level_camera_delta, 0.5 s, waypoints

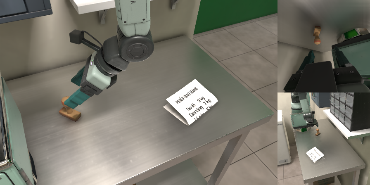R -152 441 443, -68 73 3, -2 3 -100, 69. Camera 572, 2 71 71, 100 -3 0

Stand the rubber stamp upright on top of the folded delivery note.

R489531523497503490500
